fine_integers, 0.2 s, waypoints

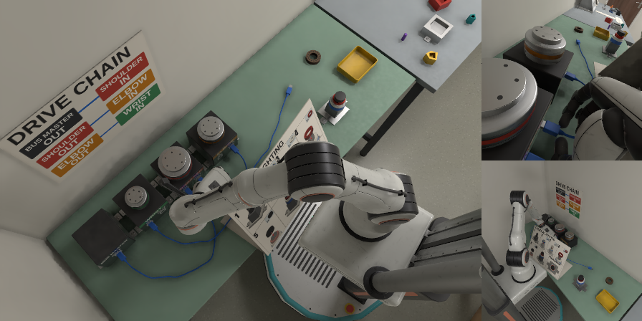R 533 187 31, 28 1 -96, -18 -98 -7, 7, tips 22 46 154, 28 85 156, 9 64 90, -14 61 80, -31 59 73. Base. Camera 233 398 1245, 20 -27 -94, -82 -57 -1
53298,18690,3087,-30550,2883,-4409,658,2198,4634,15363,2775,8491,15648,929,6354,8992,-1417,6095,8000,-3146,5918,7254,0,0,0

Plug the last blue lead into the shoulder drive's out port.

52771,18644,2860,-30446,2680,-3347,603,2279,4749,15362,2551,8641,15650,929,6146,10324,-1406,5766,9041,-2991,5561,8168,12,71,-2
